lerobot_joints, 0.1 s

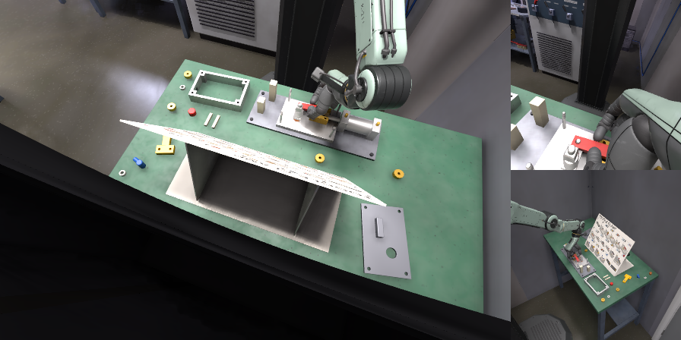R joints -24 43 20 -3 -99 -145, 515 134 865, 9 -39 -92, -99 4 -11, 5, tips 22 38 130, 24 69 131, 8 54 75, -13 51 68. Torso joints 830. Base. Camera 964 136 1405, -37 -14 -92, -33 94 -1
{"j1.pos": -23.8, "j2.pos": 42.6, "j3.pos": 20.0, "j4.pos": -3.2, "j5.pos": -99.4, "j6.pos": -144.8, "grip.pos": 4, "thumb_x.pos": 22.4, "thumb_y.pos": 37.8, "thumb_z.pos": 129.6, "index_x.pos": 24.5, "index_y.pos": 68.9, "index_z.pos": 131.2, "middle_x.pos": 8.0, "middle_y.pos": 54.2, "middle_z.pos": 75.2, "ring_x.pos": -13.5, "ring_y.pos": 51.4, "ring_z.pos": 67.8, "t1.pos": 830.3, "forward.pos": 0.0, "left.pos": 0.0, "turn_left.pos": 0.0}

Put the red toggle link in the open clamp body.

{"j1.pos": -23.8, "j2.pos": 42.5, "j3.pos": 20.2, "j4.pos": -3.2, "j5.pos": -99.5, "j6.pos": -144.8, "grip.pos": 4, "thumb_x.pos": 22.4, "thumb_y.pos": 36.8, "thumb_z.pos": 129.6, "index_x.pos": 24.5, "index_y.pos": 69.9, "index_z.pos": 131.2, "middle_x.pos": 8.1, "middle_y.pos": 53.8, "middle_z.pos": 75.5, "ring_x.pos": -13.4, "ring_y.pos": 50.6, "ring_z.pos": 68.2, "t1.pos": 830.3, "forward.pos": -0.1, "left.pos": 0.0, "turn_left.pos": 0.0}
